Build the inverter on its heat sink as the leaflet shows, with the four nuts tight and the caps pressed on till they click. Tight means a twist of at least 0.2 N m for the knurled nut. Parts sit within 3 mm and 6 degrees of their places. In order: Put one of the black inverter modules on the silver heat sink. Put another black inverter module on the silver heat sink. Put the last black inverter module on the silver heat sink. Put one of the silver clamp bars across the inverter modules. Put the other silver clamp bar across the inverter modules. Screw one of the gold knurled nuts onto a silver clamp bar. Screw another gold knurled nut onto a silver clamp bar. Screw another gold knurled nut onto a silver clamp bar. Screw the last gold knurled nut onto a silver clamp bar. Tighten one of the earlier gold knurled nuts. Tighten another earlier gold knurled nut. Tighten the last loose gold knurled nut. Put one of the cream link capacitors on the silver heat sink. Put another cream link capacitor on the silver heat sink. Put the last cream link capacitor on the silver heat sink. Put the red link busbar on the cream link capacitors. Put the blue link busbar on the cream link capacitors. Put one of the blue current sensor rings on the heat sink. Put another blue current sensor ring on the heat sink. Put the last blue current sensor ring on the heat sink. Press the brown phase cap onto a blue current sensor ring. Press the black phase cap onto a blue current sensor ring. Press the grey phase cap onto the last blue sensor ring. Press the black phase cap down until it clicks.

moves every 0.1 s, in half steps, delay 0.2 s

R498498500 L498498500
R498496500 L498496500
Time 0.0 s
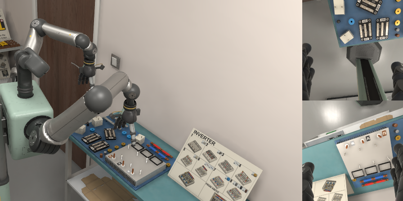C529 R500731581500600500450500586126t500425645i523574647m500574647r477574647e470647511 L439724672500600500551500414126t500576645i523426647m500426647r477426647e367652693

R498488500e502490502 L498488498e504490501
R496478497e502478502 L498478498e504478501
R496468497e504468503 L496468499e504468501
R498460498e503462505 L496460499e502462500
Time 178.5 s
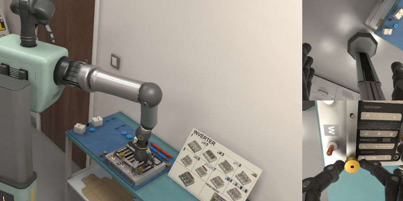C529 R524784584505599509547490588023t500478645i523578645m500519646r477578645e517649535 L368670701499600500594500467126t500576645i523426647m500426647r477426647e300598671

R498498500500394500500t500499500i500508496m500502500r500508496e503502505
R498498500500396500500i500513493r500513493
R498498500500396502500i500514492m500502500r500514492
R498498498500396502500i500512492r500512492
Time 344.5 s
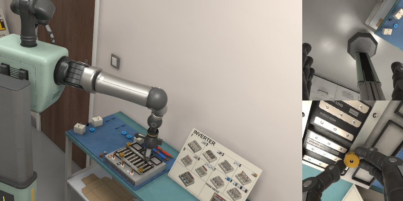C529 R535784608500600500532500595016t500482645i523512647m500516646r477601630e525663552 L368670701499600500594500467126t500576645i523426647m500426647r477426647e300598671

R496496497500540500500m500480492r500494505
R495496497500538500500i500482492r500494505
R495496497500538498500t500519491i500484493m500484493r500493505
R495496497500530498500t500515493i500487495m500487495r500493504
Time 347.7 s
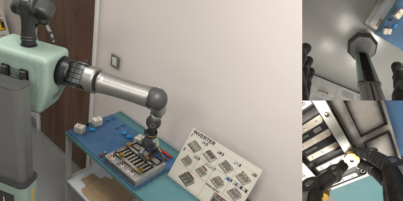C529 R533784606500600500593500536015t500483644i523512646m500516646r477578645e525662551 L368670701499600500594500467126t500576645i523426647m500426647r477426647e300598671

Rt500500499i500500499m500499500
Rt500498500i500503500m500501500
Rt500495500i500508500m500504500r500508496
Rt500493500i500510500m500506499r500514492
Ri500506501m500505500r500514492
R498498498500494500500t500498500m500502500r500513491
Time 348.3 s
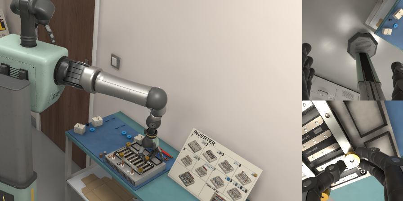C529 R533784607500600500593500536022t500479644i523517646m500518646r477582644e525662551 L368670701499600500594500467126t500576645i523426647m500426647r477426647e300598671

R502498500500462500500t500501501r500512491
R504498503500426500500r500509493
R502498502500412500500r500506495
R501498504500410502500
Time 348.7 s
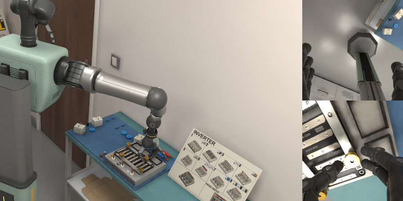C529 R534784607500600500584500554028t500476645i523522647m500522646r477598633e525663552 L368670701499600500594500467126t500576645i523426647m500426647r477426647e300598671

R501498506500408502500
R499498506500414500500t500502500i500497500
R500498502500448500500t500506500i500494500m500496501
hold
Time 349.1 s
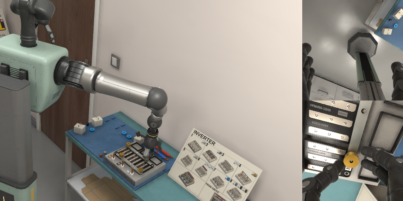C529 R535784608500600500530500595027t500477645i523522647m500522646r477602629e525663553 L368670701499600500594500467126t500576645i523426647m500426647r477426647e300598671

R498498498500498500500t500506500i500494500m500495500
Rt500500499i500494500m500494500
Ri500494500m500494500
Ri500494500m500499500
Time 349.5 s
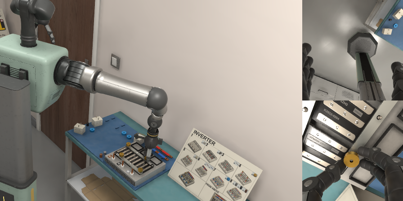C529 R535784608500600500515500599018t500481646i523515647m500517647r477602629e525663553 L368670701499600500594500467126t500576645i523426647m500426647r477426647e300598671

R496498499i500493499
Rt500505498i500496498m500495498
Rt500515494i500490495m500487495r500495504
R496496497500502500500t500517494i500490495m500487495r500494505
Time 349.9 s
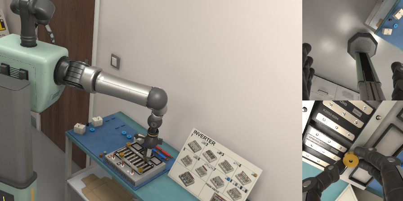C529 R535784609500600500515500599019t500479645i523510647m500515647r477602629e525663553 L368670701499600500594500467126t500576645i523426647m500426647r477426647e300598671

R497496495500516498500t500517494i500488495m500486495r500494505
R497496495500532498500t500518493i500487494m500485494r500494505
R497496495500540500500t500519492i500486493m500484493r500494505
R497496495500540500500t500520491i500484492m500481492r500493505
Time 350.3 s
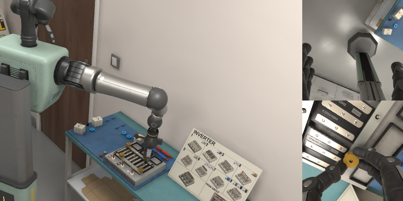C529 R535784608500600500524500597014t500482644i523509646m500514647r477597634e525663552 L368670701499600500594501467126t500576645i523426647m500426647r477426647e300598671

R496496497500540500500t500518492i500486493m500483493r500493504
R495496497500540500500t500516493i500488494m500485493r500496503
R495496497500540500500m500485494r500495503
R495496497500536500500r500495503
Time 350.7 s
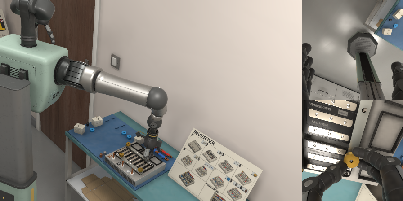C529 R535784608500600500552500585013t500483644i523509646m500514646r477588640e525663552 L368670701499600500594500467126t500576645i523426647m500426647r477426647e300598671

R496496497500522500500r500498501
R496496499r500498501
Rt500517492i500487494m500484493
Rt500519491i500485493m500482492r500498501
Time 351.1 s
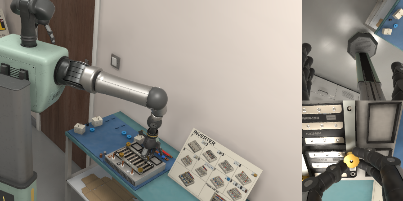C529 R534784607500600500569500572013t500483644i523509646m500514646r477585642e525663552 L368670701499600500594500467126t500576645i523426647m500426647r477426647e300598671

R496496499500504500500t500523488i500482491m500479490
R496496497500518498500r500498501
R495496497500530498500t500523489
R495496497500536500500t500520491i500485493m500481492
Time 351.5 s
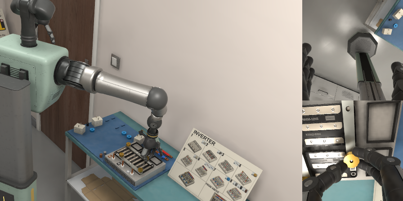C529 R534784607500600500573500568012t500483644i523508646m500513646r477583643e525663552 L368670701499600500594500467126t500576645i523426647m500426647r477426647e300598671

R495496497500538500500t500515494i500489495m500485494r500498501
R495496497500540500500t500516493i500488494m500483493
R494496499500536500500t500515494i500488495m500484494
R494496499500522500500
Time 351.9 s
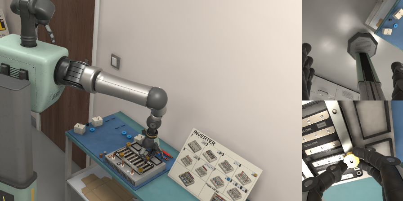C529 R534784607500600500589500545013t500483644i523509646m500514646r477581644e525662551 L368670701499600500594500467126t500576645i523426647m500426647r477426647e300598671

Rt500517493m500483493
R496496499t500519491i500485493m500481491
Rt500522490i500484492m500479490
Rt500517492i500487494m500483493
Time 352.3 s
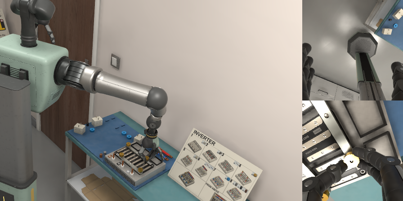C529 R533784607500600500593500536016t500482644i523510647m500516647r477581644e525662551 L368670701499600500594500467126t500576645i523426647m500426647r477426647e300598671

Rt500506498i500495498m500494498
Rt500499500i500501500m500501500
hold
Rt500499500i500501500m500501500
Rt500499500
Rt500497500i500503500m500502500
Rt500493500i500508499m500506499r500507496
Rt500493500i500513499m500506499r500513492
Rt500496501i500509500m500504500r500513492
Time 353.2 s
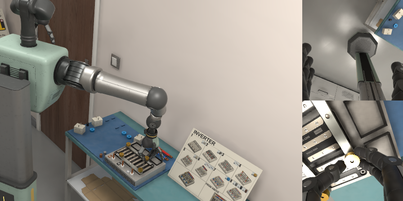C529 R533784607500600500593500536022t500479644i523514646m500519647r477582644e525662551 L368670701499600500594500467126t500576645i523426647m500426647r477426647e300598671

R498498498500494500500t500499500m500501500r500512491
R500498500500462500500t500501500i500500501r500510492
R504498503500426500500t500502500m500499500r500508494
R503498505500412500500r500505496
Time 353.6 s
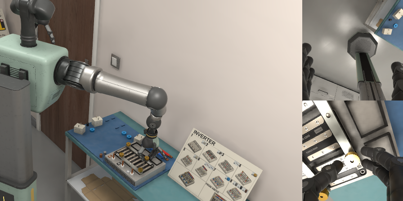C529 R534784607500600500588500548030t500475645i523522646m500522647r477597634e525662551 L368670701499600500594500467126t500576645i523426647m500426647r477426647e300598671

R501498504500410500500
R501498506500408500500r500501499
R499498506500414500500t500501500i500498500m500498500
R497498504500448500500t500505500i500494500m500495500
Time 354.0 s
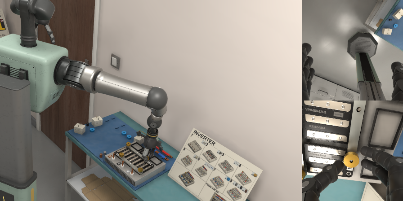C529 R535784608500600500538500593027t500476645i523521647m500522647r477602630e525663552 L368670701499600500594500467126t500576645i523426647m500426647r477426647e300598671

R498498500500482500500m500495500
Rt500505500i500494500m500495500
Rt500499500i500494500m500495500
R498496500t500499500i500494500m500495500
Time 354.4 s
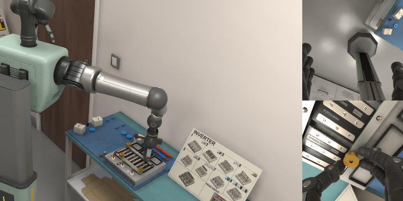C529 R535784609500600500515500599019t500480645i523516647m500517647r477602629e525663553 L368670701499600500594500467126t500576645i523426647m500426647r477426647e300598671

R498496500500504500500i500494500m500499500
R496498497500518500500i500494500m500501500
R497498495500532500500t500501500i500498499m500498499
R497498493500538500500t500510497i500493497m500491497r500497502
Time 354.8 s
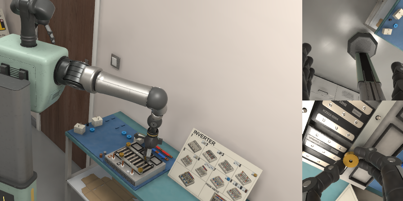C529 R535784609500600500521500598019t500479645i523510648m500515647r477602629e525663553 L368670701499600500594500467126t500576645i523426647m500426647r477426647e300598671

R497498493500540500500t500518493i500487493m500484494r500494505
R497498495500542498500t500523490i500482491m500481492r500494505
R495498495500540498500t500517493i500486494m500485494r500494505
R495496495500538500500i500487494r500494505
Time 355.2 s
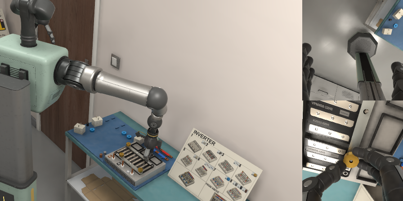C529 R535784608500600500549500587014t500482644i523508646m500513646r477598633e525663552 L368670701499600500594500467126t500576645i523426647m500426647r477426647e300598671

R495496495500538500500t500519492i500486493m500483493r500493505
R496496497500524500500t500518492m500484493r500493504
R496496497t500519492m500483493r500493504
Rt500521490i500484492m500481492r500493504
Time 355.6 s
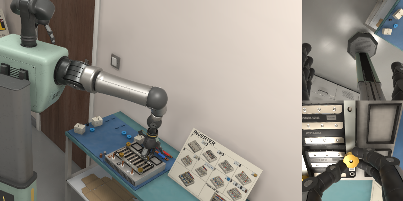C529 R534784608500600500569500572014t500482644i523508646m500513647r477590639e525662552 L368670701499600500594500467126t500576645i523426647m500426647r477426647e300598671

Rt500523488i500482491m500479490r500493504
R496496497500502500500r500493504
R496496497500516500500t500523489
R495496497498530500500r500497501
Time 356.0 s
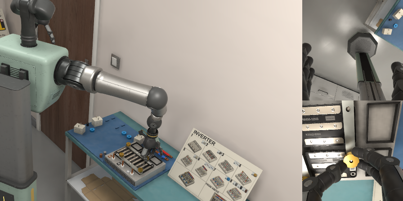C529 R534784607500600500570500572013t500483644i523508646m500513646r477582644e525662552 L368670701499600500594500467126t500576645i523426647m500426647r477426647e300598671

R495496497498536500500
R495496497500538500500
R495496497500540500500
R495496497500536500500
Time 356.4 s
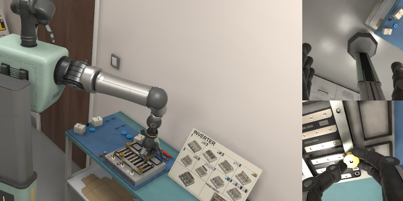C529 R534784607500600500585500552013t500483644i523508646m500513646r477578645e525662552 L368670701499600500594500467126t500576645i523426647m500426647r477426647e300598671

R495496497500522500500
hold
hold
Rt500517493i500486494m500483493r500499500
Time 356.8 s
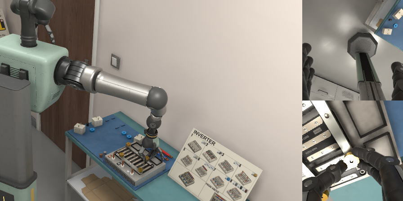C529 R534784607500600500593500536013t500483644i523508646m500514646r477579645e525662552 L368670701499600500594500467126t500576645i523426647m500426647r477426647e300598671

Rt500506498i500495498m500494498
Rt500499500i500501500m500501500r500501500
Rr500501500
hold
Rt500499499i500500499m500500499
Rt500497499i500502499m500502499
Rt500494500i500507499m500506499r500508496
Rt500493501i500512500m500506500r500514492
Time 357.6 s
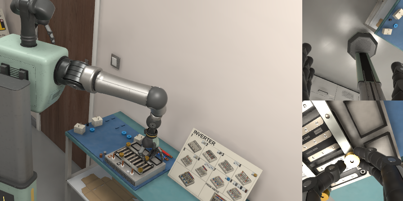C529 R533784607500600500593500536019t500480644i523511647m500517647r477579645e525662552 L368670701499600500594500467126t500576645i523426647m500426647r477426647e300598671

Rt500496501i500512500m500504500r500514492
R498498500500494498500t500499500i500506500m500501500r500513491
R502498502500462500500t500501500i500501500r500511492
R503498505500426500500t500502500r500508493
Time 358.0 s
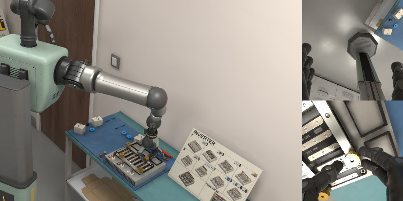C529 R533784607500600500593500537030t500474645i523522646m500522646r477592637e525662552 L368670701499600500594500467126t500576645i523426647m500426647r477426647e300598671

R503498505500410500500
R501498506500410500500
R499498506500410502500
R499498506500414502500i500499500m500499500r500504496
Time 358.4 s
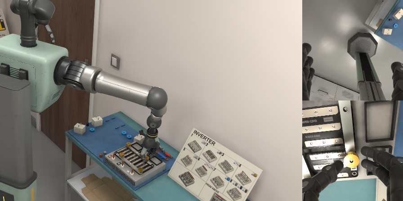C529 R535784608500600500561500580028t500476644i523522646m500522646r477599632e525663552 L368670701499600500594500467126t500576645i523426647m500426647r477426647e300598671

R500496502500446500500t500504500i500496500m500496500
hold
R498498498t500504500i500496500m500496500
Rt500504500i500496500m500496500
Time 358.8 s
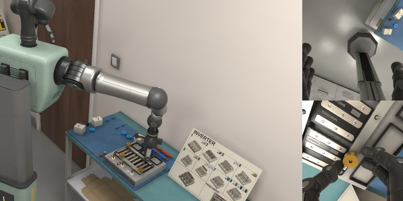C529 R535784609500600500515500599024t500478644i523520646m500520646r477598633e525663553 L368670701499600500594500467126t500576645i523426647m500426647r477426647e300598671

Rt500499500i500496500m500496500
Ri500496500m500496500
Ri500496500m500496500
R496498499500502500500i500496500m500501500
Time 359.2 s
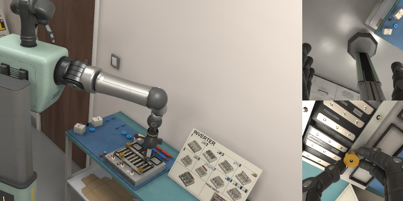C529 R535784609500600500516500599019t500479645i523515646m500516647r477598633e525663553 L368670701499600500594500467126t500576645i523426647m500426647r477426647e300598671

R496498497500516500500i500496500m500501500
R497498495500532500500i500496500
R497498495500538500500i500496500
R497498495500540498500i500501500
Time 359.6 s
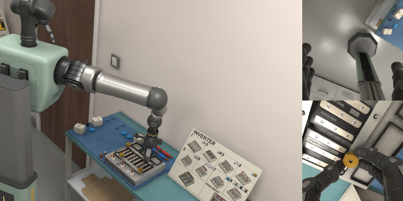C529 R535784609500600500528500596020t500478645i523511646m500516647r477598633e525663553 L368670701499600500594500467126t500576645i523426647m500426647r477426647e300598671

R497498493500540498500t500509497i500494497m500492497r500503497
R497498493500540500500t500518493i500488494m500486494r500501500
R497498495500540500500t500520492i500485493m500484493r500497502
R497496495500536498500t500520492i500485493m500482493r500495504
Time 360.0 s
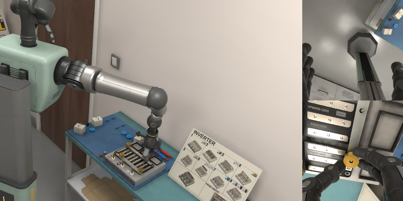C529 R534784608500600500555500583015t500482644i523508645m500515646r477597634e525663553 L368670701499600500594500467126t500576645i523426647m500426647r477426647e300598671

R496496497500522498500t500521490i500484492m500481492r500494505
R498496498500508500500r500493505
Rr500496503
Rr500497502
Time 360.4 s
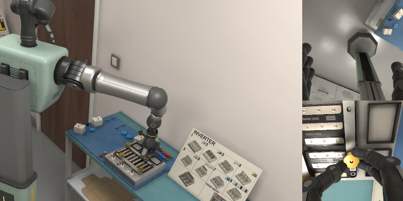C529 R534784607500600500569500572014t500483644i523507645m500514646r477591638e525663552 L368670701499600500594500467126t500576645i523426647m500426647r477426647e300598671

R498496500500504500500
R496496497500518500500
R496496497500530500500
R495496497500536498500
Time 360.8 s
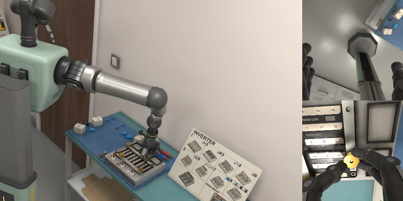C529 R534784607500600500573500568014t500483644i523507645m500514646r477588640e525663552 L368670701499600500594500467126t500576645i523426647m500426647r477426647e300598671

R495496497500538498500r500499501
R495496497500540500500
R495496497500536500500m500481491r500499500
R496496497500522500500r500501499
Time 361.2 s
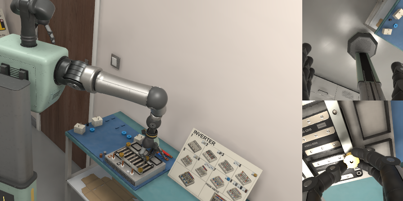C529 R534784607500600500589500545014t500483644i523507645m500514646r477588641e525662552 L368670701499600500594500467126t500576645i523426647m500426647r477426647e300598671

hold
hold
hold
hold
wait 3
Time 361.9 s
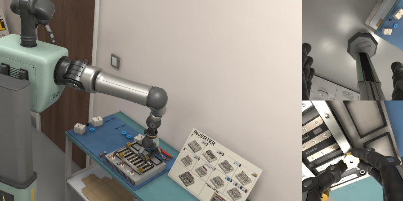C529 R534784607500600500593500537014t500483644i523507645m500514646r477585643e525662552 L368670701499600500594500467126t500576645i523426647m500426647r477426647e300598671

Rt500511496i500492497m500490497r500502499
Rt500499500i500499500m500499500r500501500
R497496495i500501500m500501500
hold
Rt500500499i500501499m500500499r500499500
R499498496t500499500i500501500m500501500r500500501
Rt500496500i500505500m500504500
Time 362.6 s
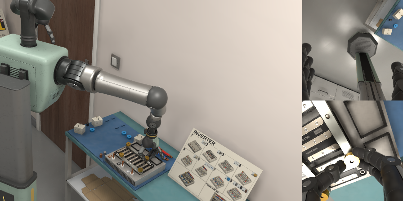C529 R533784607500600500593500537019t500480644i523509645m500517646r477584643e525662552 L368670701499600500594500467126t500576645i523426647m500426647r477426647e300598671

Rt500496500i500506500m500504499
Rr500502499
Rt500499500m500501500
R498498500500480500500t500501500r500506496
R502496502500442500500i500505501r500508495
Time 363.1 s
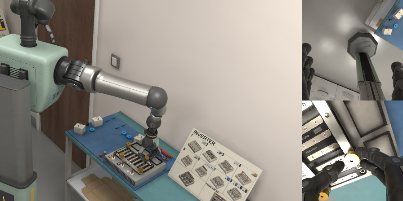C529 R534784606500600500593500536026t500476644i523515645m500521646r477585642e525662552 L368670701499600500594500467126t500576645i523426647m500426647r477426647e300598671

R503496505500416500500t500501501i500506501r500508495
R503498507502410500500m500501500r500507495
R501500506500408502500t500500501r500505496
R499498506500410502500r500507494
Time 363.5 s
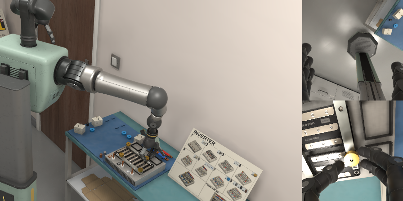C529 R535784607500600500567500574026t500477644i523519646m500521646r477593637e525662552 L368670701499600500594500467126t500576645i523426647m500426647r477426647e300598671

R499498504500430500500t500503500i500497500m500497500r500506494
R498498500500466500500t500505500i500496500m500496500
Ri500496500
Rt500505500i500496500m500496500
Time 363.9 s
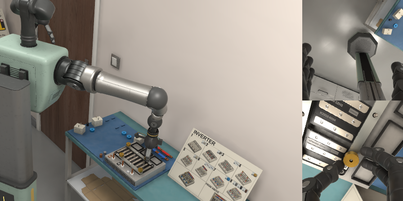C529 R535784609500600500516500599024t500478645i523519646m500520646r477597634e525663553 L368670701499600500594500467126t500576645i523426647m500426647r477426647e300598671

Rt500499500i500496500m500496500
Rt500499500i500496500m500496500
Ri500496500m500501500
Ri500496500
